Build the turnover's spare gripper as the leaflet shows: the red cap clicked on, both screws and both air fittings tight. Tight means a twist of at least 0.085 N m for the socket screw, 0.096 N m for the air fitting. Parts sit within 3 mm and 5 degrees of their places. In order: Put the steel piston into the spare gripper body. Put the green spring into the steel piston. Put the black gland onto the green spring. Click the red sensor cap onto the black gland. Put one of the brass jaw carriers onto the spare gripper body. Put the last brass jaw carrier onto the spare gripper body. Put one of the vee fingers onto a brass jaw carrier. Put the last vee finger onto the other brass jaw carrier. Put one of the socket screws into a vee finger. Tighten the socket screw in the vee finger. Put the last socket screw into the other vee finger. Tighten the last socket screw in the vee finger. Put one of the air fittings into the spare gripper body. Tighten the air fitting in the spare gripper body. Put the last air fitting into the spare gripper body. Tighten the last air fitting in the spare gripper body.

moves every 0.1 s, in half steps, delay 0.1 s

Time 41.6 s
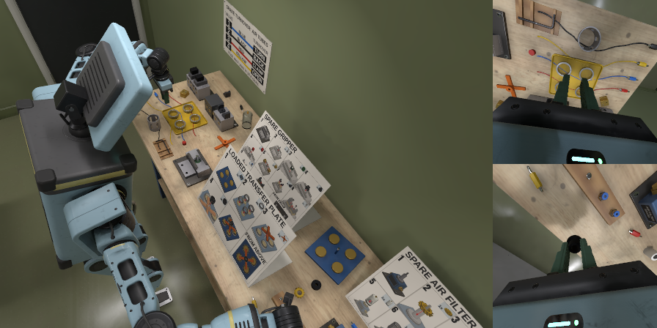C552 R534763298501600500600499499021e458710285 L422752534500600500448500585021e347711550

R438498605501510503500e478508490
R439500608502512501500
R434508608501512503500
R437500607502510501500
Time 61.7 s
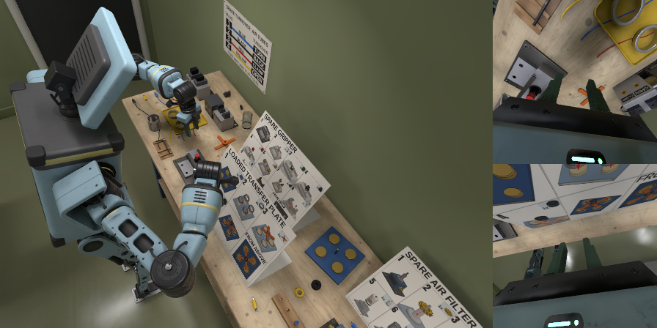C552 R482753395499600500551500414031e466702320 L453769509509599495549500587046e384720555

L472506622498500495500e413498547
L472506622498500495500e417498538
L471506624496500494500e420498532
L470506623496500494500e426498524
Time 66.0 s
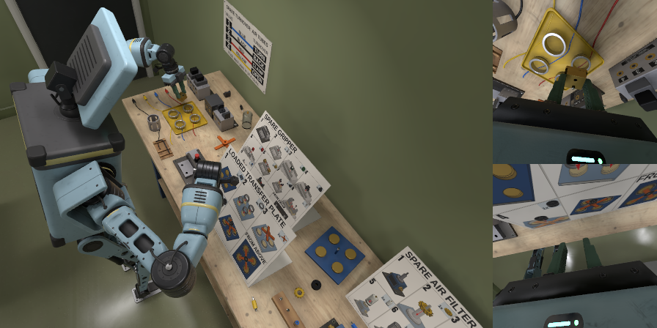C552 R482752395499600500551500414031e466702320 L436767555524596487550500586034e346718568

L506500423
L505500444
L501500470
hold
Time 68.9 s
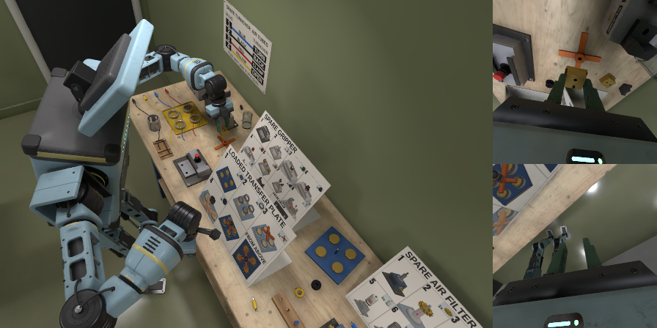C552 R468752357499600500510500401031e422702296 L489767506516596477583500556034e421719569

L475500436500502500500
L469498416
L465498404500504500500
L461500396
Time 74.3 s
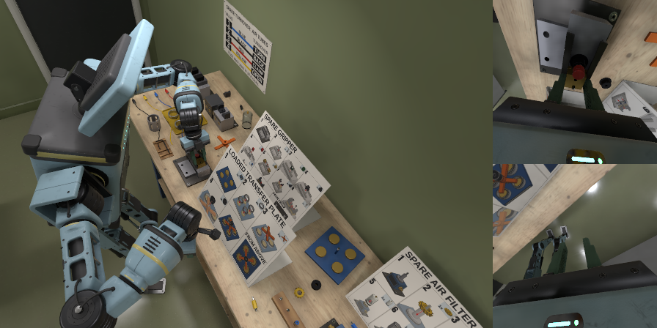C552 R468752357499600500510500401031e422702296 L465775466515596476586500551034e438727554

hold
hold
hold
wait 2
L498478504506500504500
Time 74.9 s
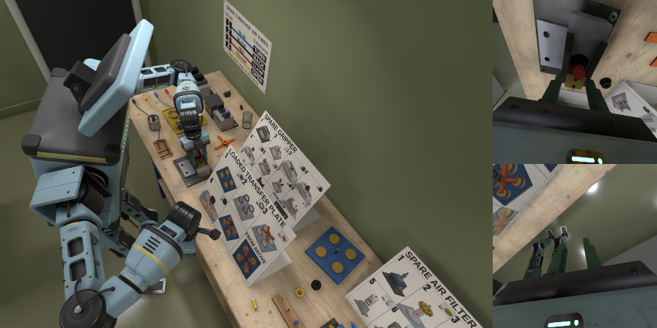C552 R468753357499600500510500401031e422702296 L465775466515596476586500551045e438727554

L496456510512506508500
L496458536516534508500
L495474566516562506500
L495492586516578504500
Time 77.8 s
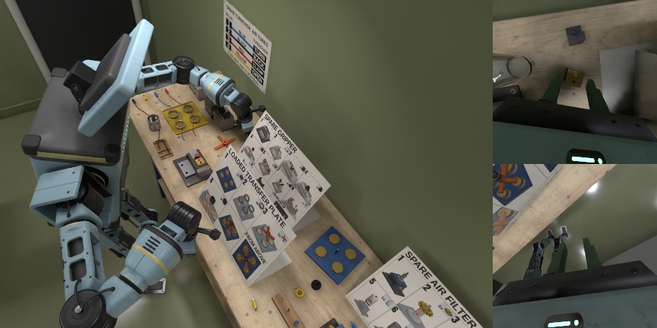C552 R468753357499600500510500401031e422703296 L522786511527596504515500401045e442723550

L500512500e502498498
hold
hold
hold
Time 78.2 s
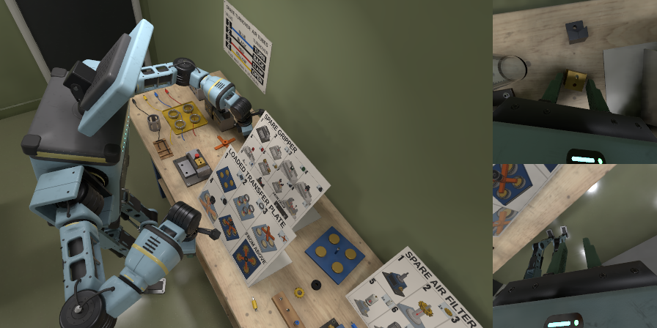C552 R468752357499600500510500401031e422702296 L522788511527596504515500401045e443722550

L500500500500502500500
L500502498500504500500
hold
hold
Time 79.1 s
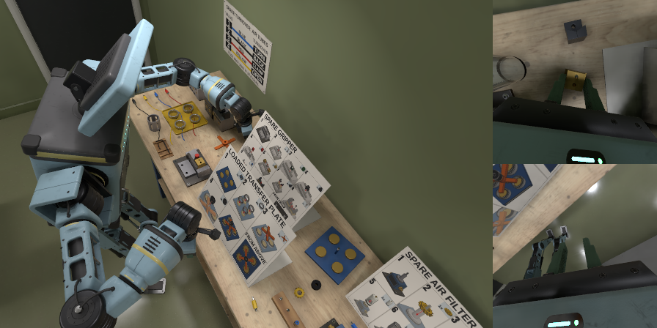C552 R468752357499600500510500401031e422702296 L522788511527596504514500401034e443723550

L500500500500500500490
L500500500500500500490
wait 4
L500476500
L498452500
L496424500500498500500
L482416500500490500500
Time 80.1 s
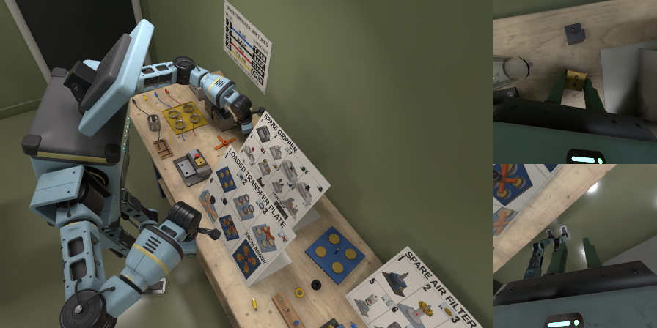C552 R468752357499600500510500401031e422702296 L522783511528596504513500401034e442720551

L450424501500466500500
L414452505500440500500
L392480505500426500500e470488534
L382496505500420502500e472496530
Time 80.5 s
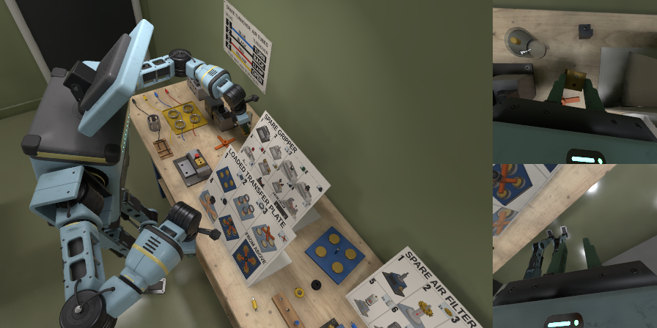C552 R468753357499600500510500401031e422702296 L511768511526596510537500407034e439715556

L380506501500416502500e476506522
L380508491498414502500e484510514
L392506473498414502500e502512498
L402508457500414502500e518518480
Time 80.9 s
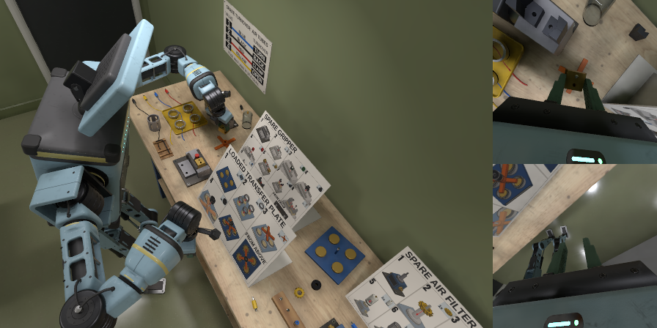C552 R468753357499600500510500401031e422703296 L483768510514596524588499453034e433716561

L413504441500416502500e530520466
L419504431500420502500
L425508429500424502500e538514458
L435504433500430500500e534484464
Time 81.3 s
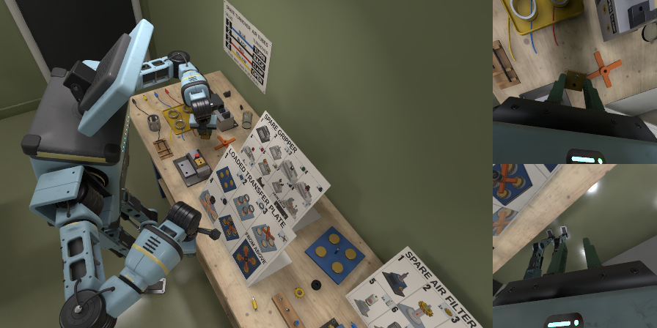C552 R468753357499600500510500401031e422703296 L464769497497596527599500513034e440719554

L447504445500442500500e528466472
L458502460498456502500e520466478
L474502474498474502500e512478488
L490500488500488500500
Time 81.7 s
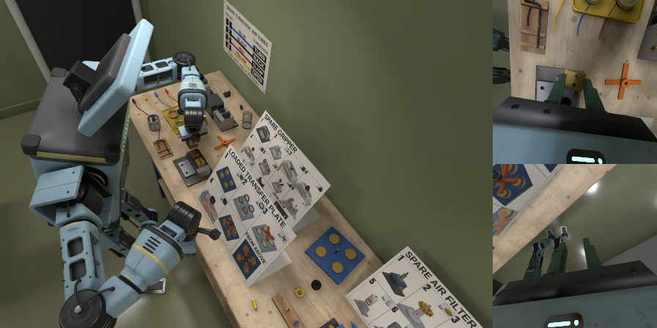C552 R468753357499600500510500401031e422702296 L454770487487596524587500549034e445713549

L496500498
hold
hold
hold
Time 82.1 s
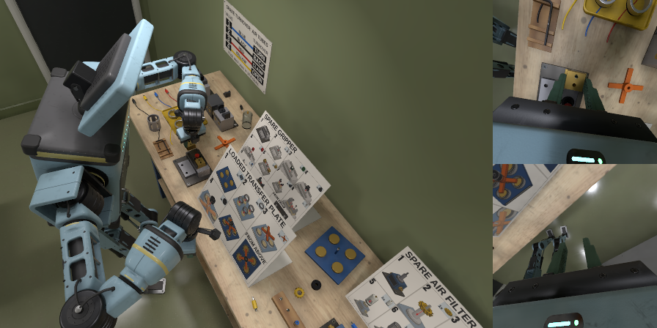C552 R468752357499600500510500401031e422702296 L453770486486596524586499552034e445713549

L500500498500494502500e500494502
L500504500498484502500e500488502
L500508500500476500500e498484506
L498512502500474500500e496494506
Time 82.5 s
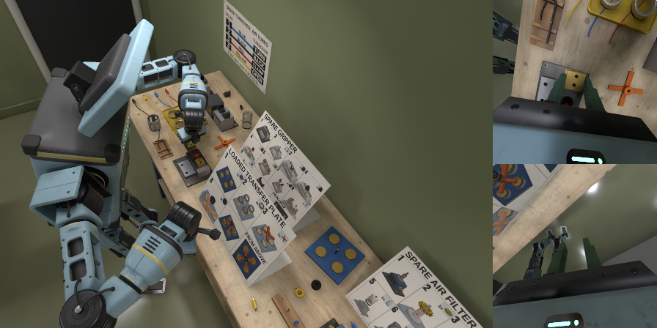C552 R468753357499600500510500401031e422703296 L453771486483596522580500560034e445711549

L500516500500484500500e496504504
L498524500500494500500e498512502
L500518500
L500512500
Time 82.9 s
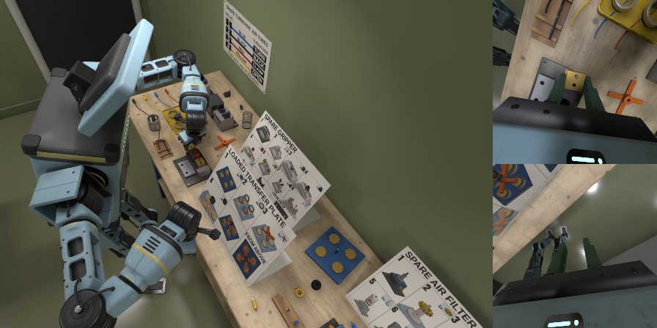C552 R468752357499600500510500401031e422702296 L453775486482596521575500566034e445713549

hold
hold
hold
hold
L504506494502500498500
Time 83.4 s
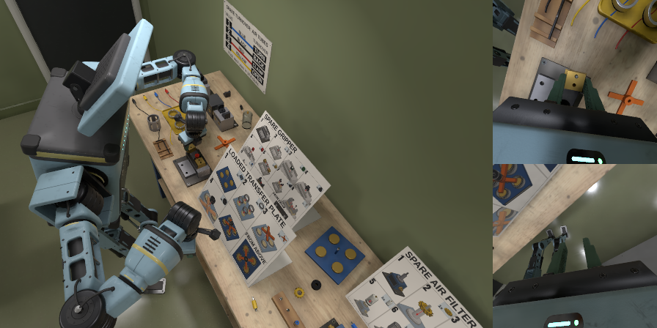C552 R468753357499600500510500401031e422702296 L453775486481596521575500566034e445713549

L506506488504500498500
L504506488
L498506494500500500500
L498506498498506502500
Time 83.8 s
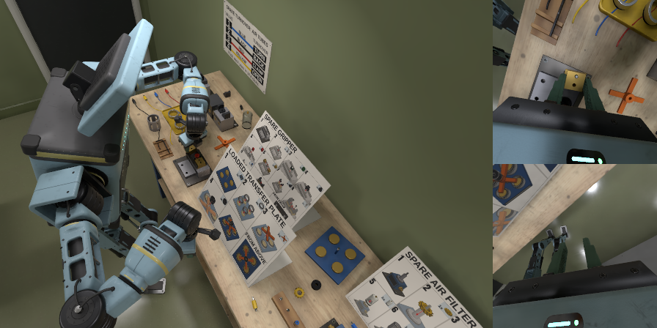C552 R468753357499600500510500401031e422702296 L454775484482596522575499566034e446713547

L498506498496514504500
L500506498498520504500
L500506496498524504500
L502506496498520502500
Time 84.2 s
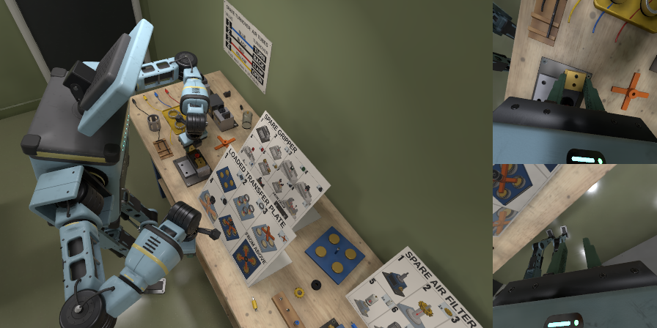C552 R468753357499600500510500401031e422702296 L454775484483596524583501556034e447713546

L502504494498514500500
L502502494498508498500
L502500494
L502500496
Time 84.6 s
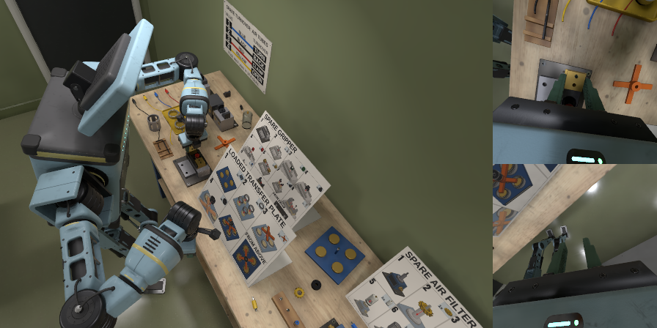C552 R468753357499600500510500401031e422702296 L455775483485596524586501551034e447713546

hold
hold
L504500492
L510498484
L514498478
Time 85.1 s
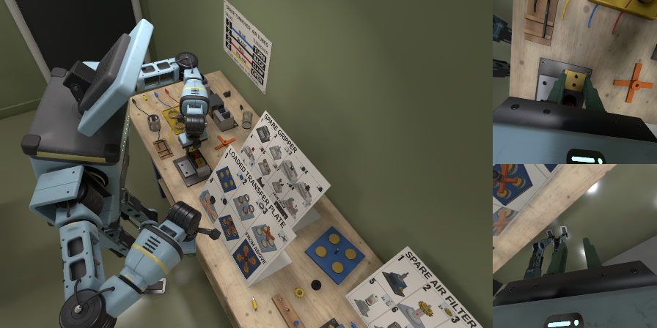C552 R468752357499600500510500401031e422702296 L455775482485596524586501551034e448713544

L514498476
L510498480
L508498486500500498500
hold
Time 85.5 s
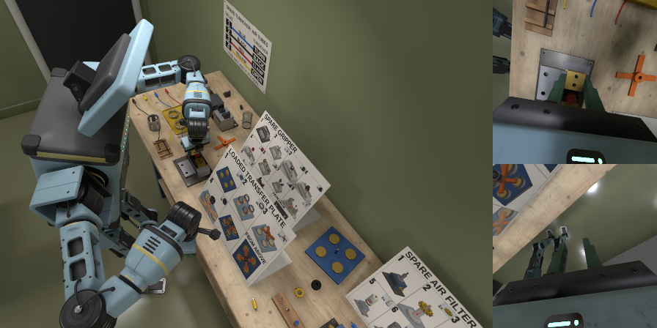C552 R468752357499600500510500401031e422702296 L458775478485596524586500551034e451713540

hold
hold
L500500498500500500511
hold
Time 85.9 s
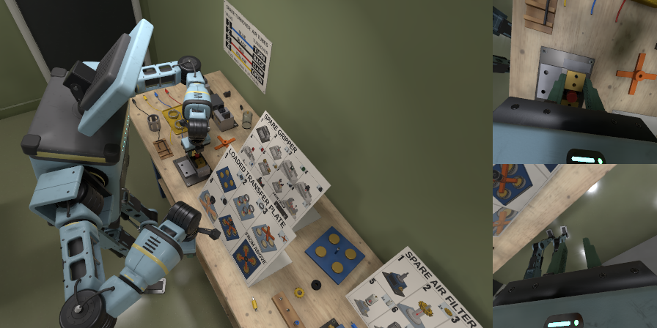C552 R468752357499600500510500401031e422702296 L458775478486596524586500551035e451713540

hold
hold
hold
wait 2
L500476500498500498500
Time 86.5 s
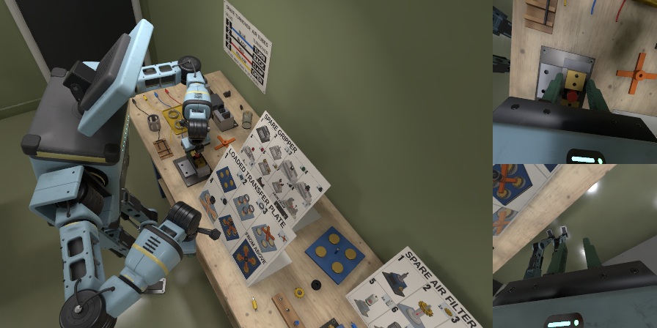C552 R468753357499600500510500401031e422702296 L458775477486596524586500551045e451713540

L502450502496500498500
L502430512494500496500e488456522
L502424530494500498500
L505442566496500498500
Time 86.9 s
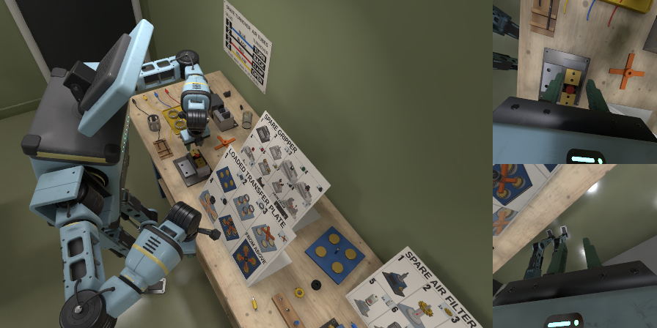C552 R468753357499600500510500401031e422702296 L459761480488597520586500551045e448705545

L511470598496502498500
L513490616494502498500
L513498620496500498500
L513500620496500498500e407502575
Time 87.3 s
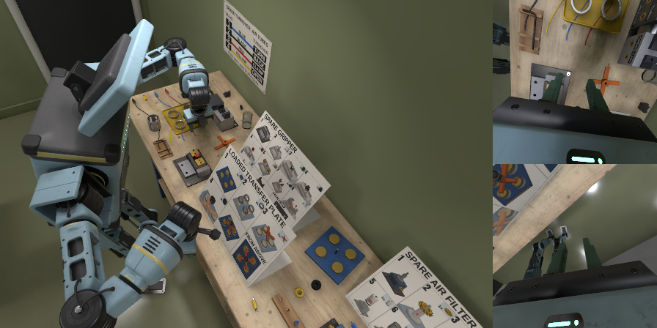C552 R468752357499600500510500401031e422703296 L461757504490598517586501550045e431705564

L513500618496500496500e407500563
L513500618496500496500e411502551
L513500620496500496500
L515500618496502498500
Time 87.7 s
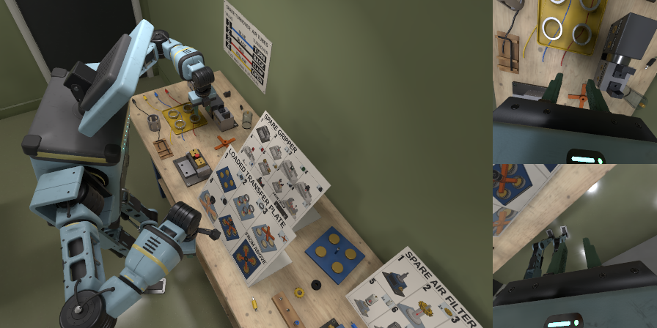C552 R468753357499600500510500401031e422703296 L464757530492599513587500550045e411705575

L519500618496502498500
L529500616496500496500
L539500612496500496500
L549500611496502496500
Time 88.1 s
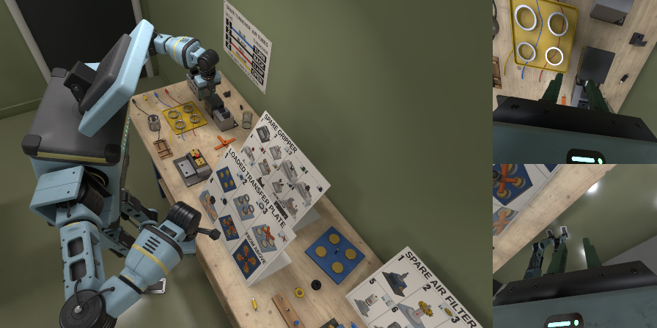C552 R468752357499600500510500401031e422703296 L470757556494599509587501550045e401707579

L553500607496502496500e512494496
L555500605
L557500605498500496500
L555514603496500496500
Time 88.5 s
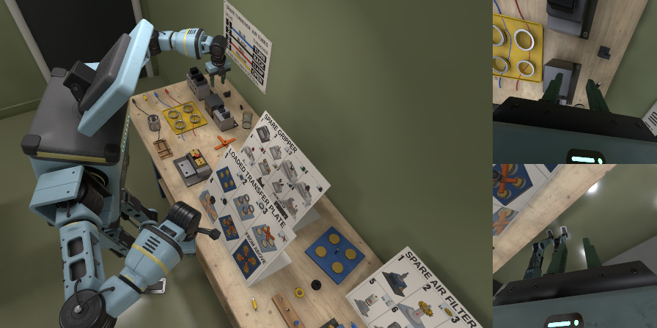C552 R468752357499600500510500401031e422702296 L480757577496600506587501549045e404706578

L551528595496502496500
L535552560496502496500
L520568524498500496500
L508562504498500496500
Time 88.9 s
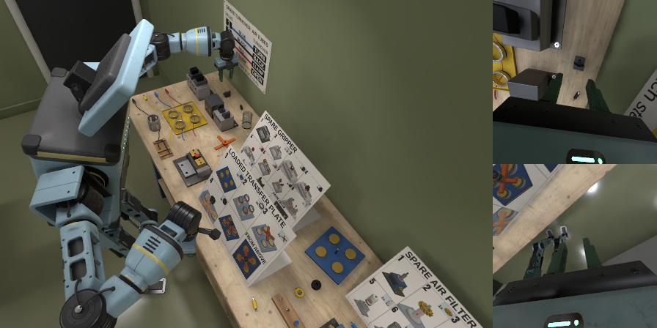C552 R468753357499600500510500401031e422702296 L488768594498600502587501549045e414710574

L504544498496500496500
L502522498
hold
hold
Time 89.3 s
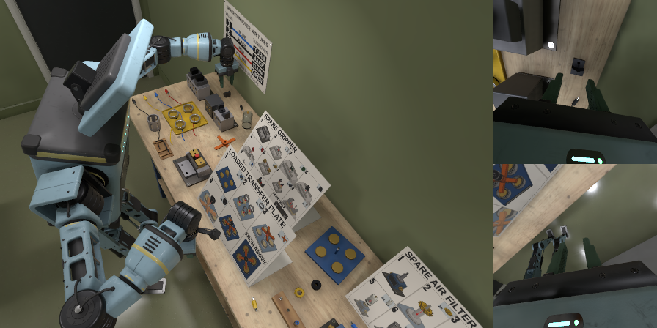C552 R468752357499600500510500401031e422702296 L489774594500600500587500548045e414712574

L500502498
L500504500500500500497
L502520502
L506536502e512506494
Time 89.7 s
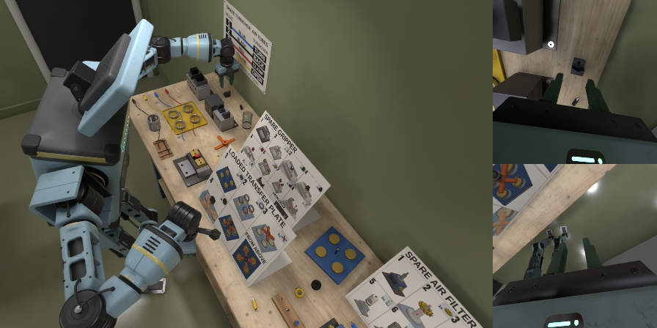C552 R468752357499600500510500401031e422702296 L489775594500600500587500549042e414712574

L508550502500502500500
L508552502
L504544500
L502526500
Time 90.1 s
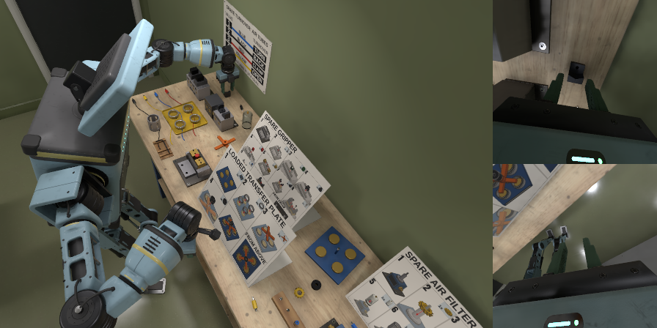C552 R468753357499600500510500401031e422702296 L490786594500600500588500548042e418716572

L500512500
hold
L500500500
hold
L500500500500500500460
L500500500500500500460
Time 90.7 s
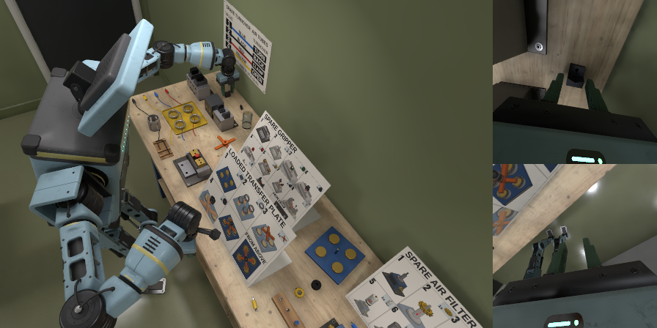C552 R468752357499600500510500401031e422702296 L490788594500600500588500548042e418717572

L500500500500500500460
hold
hold
hold
L498474498
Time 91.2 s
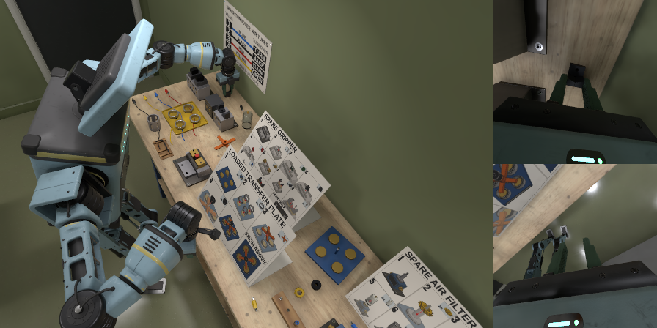C552 R468752357499600500510500401031e422702296 L490788594500600500588500548030e418717572

L494446496
L492420496
L490402494
L488388488e478458512
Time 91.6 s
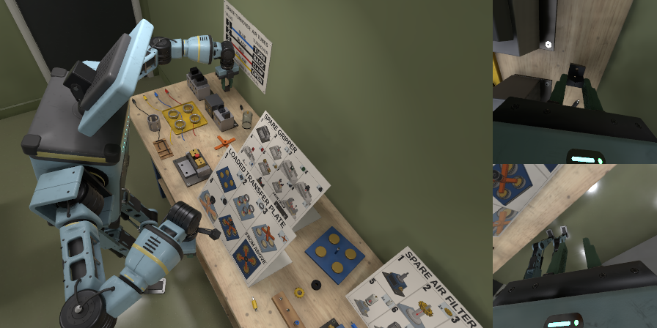C552 R468752357499600500510500401031e422702296 L489775593500600500588500548029e415713573

L482388474e476458512
L475416440e466472514
L465448406
L461480386
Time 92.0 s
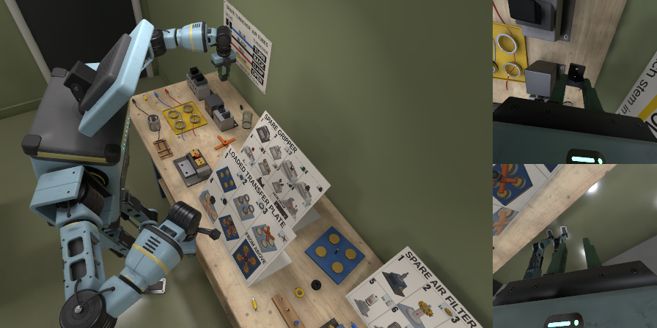C552 R468752357499600500510500401031e422703296 L485754584500600501588499548029e409705576

L459494378498498502500
L459502378
L461502376
L461502376e506496498
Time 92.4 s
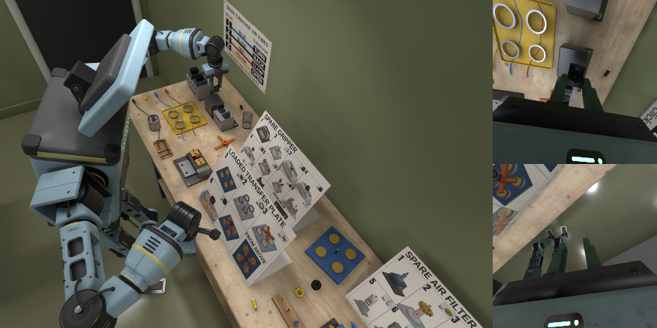C552 R468753357499600500510500401031e422703296 L475752554500600501587499549029e402706579

L461502376498498500500e512492496
L461500376
L463500374
L473502374
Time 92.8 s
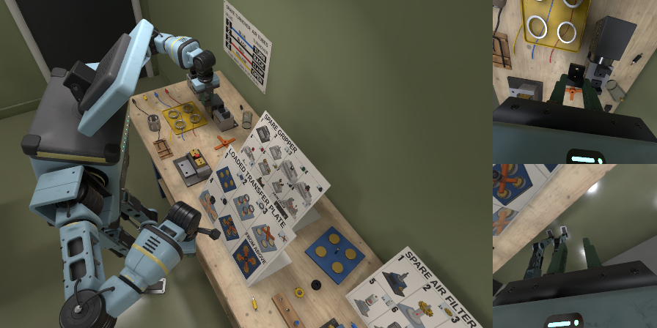C552 R468752357499600500510500401031e422702296 L468752531501600501587499549029e405704578

L483502372498498502500
L495502372e593488451
L503500372e599484439
L505500372e599488427
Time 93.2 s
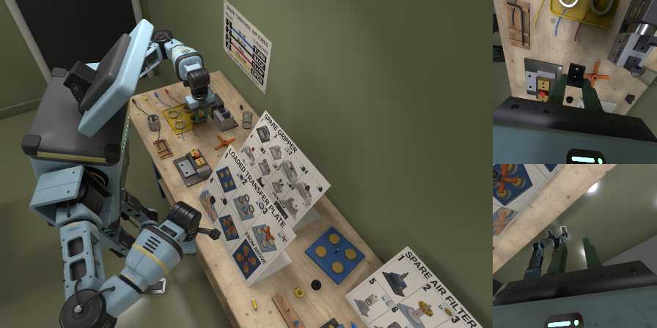C552 R468753357499600500510500401031e422703296 L465752500500600500586500550029e426702567

L505500370500498500500e599492415
L505500374e591492407
L505506378e579496405
L505522404e557506421
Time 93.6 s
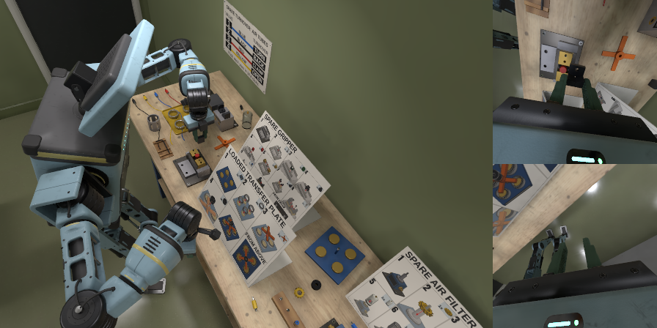C552 R468753357499600500510500401031e422703296 L466753472500600501586500551029e447701547

L503542434e537518444
L502548468498498500500
L500540492
L500522500
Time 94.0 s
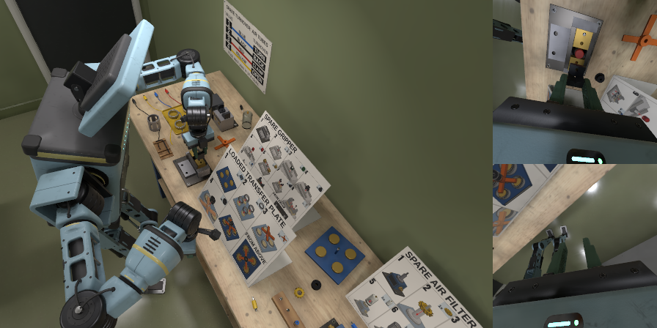C552 R468753357499600500510500401031e422703296 L467761463500600500585500552029e452704539

hold
hold
hold
L500508502500502500500
L500516502
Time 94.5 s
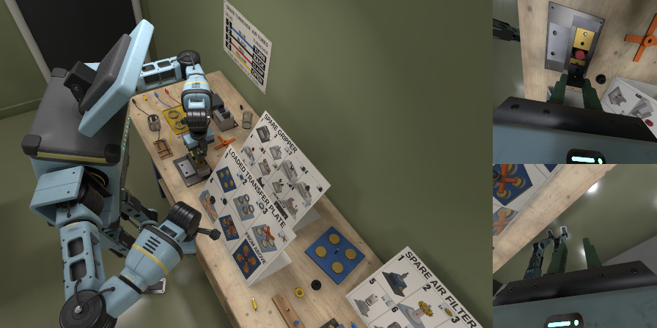C552 R468752357499600500510500401031e422703296 L467763463500600500586500552029e452706539

L500518500
L500512500
L500506500
hold
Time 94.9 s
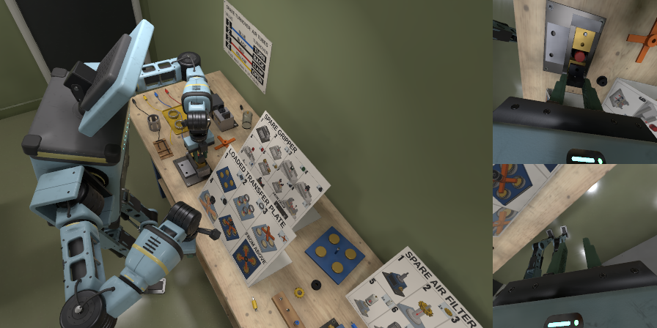C552 R468753357499600500510500401031e422703296 L467767463500600500586500551029e452708539

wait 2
L500500500
L500502500
L498504500
L500506500
L500506500
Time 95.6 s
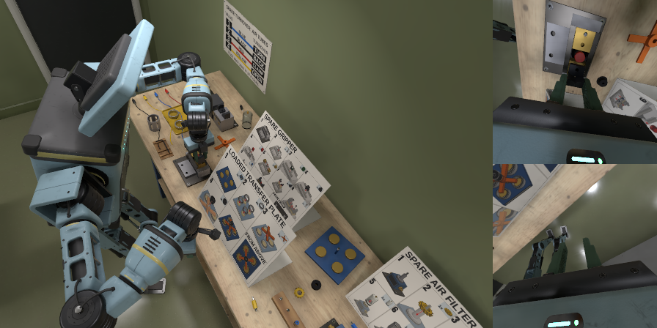C552 R468753357499600500510500401031e422703296 L467767463500600500586500551029e452708539

L500506500500500502500
L500506500
L500506500
hold
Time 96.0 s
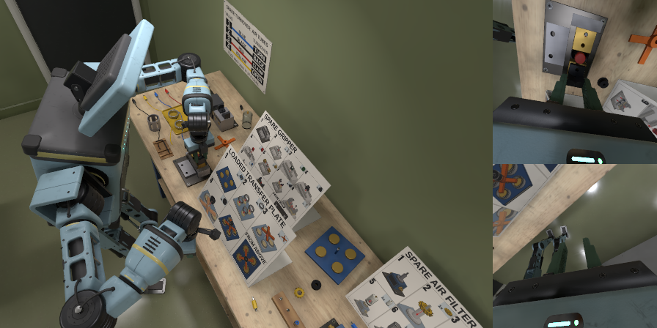C552 R468753357499600500510500401031e422703296 L467769463499600500586501551029e452709539

hold
L500502500500500500512
hold
hold
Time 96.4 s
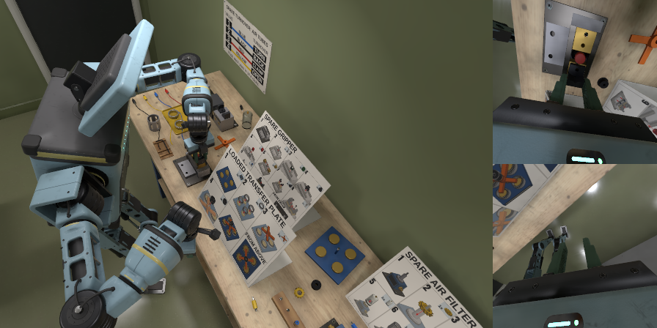C552 R468753357499600500510500401031e422703296 L467769463500600500586500551036e452709539

hold
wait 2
L500476500
L500448500
L498422508500498500500
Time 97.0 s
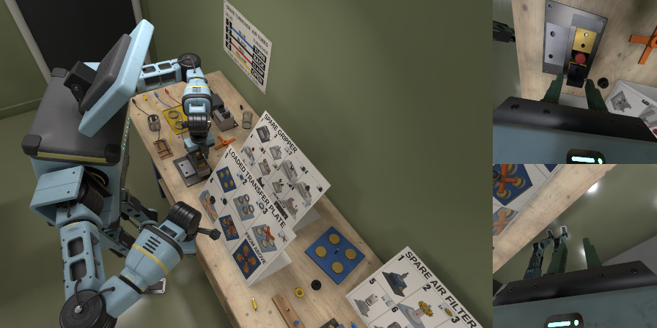C552 R468753357499600500510500401031e422703296 L467765463500600500586500551041e452707539

L498414524500494500500e484448520
L497432562500482500500
L495460602500470500500
L493484622500466502500
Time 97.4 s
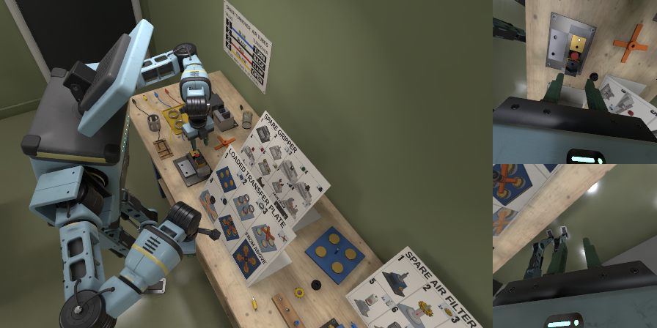C552 R468752356499600500510500401031e422702296 L467751470500600500582500557041e447699545

L493494626500464500500
L495500626500464500500
L495500626502464500500e403506573
L495500626502464500500e403504561
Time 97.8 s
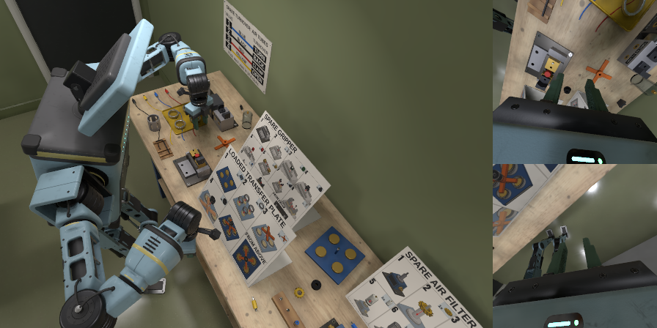C552 R468753357499600500510500401031e422702296 L465749501500600499562500579041e423701569

L495500626500464500500e403508551
L495500626500464500500e408512541
L495500624500464500500e414508531
L495500616500466500500
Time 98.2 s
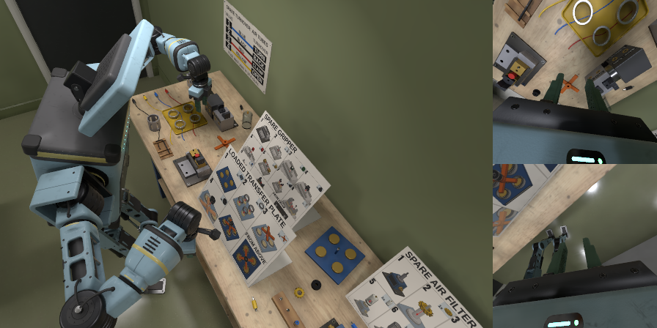C552 R468752357499600500510500401031e422703296 L464749525500600500541500591041e407703577

L497500604502470500500
L497502584502476502500
L497500564500482500500
L498498534500490500500
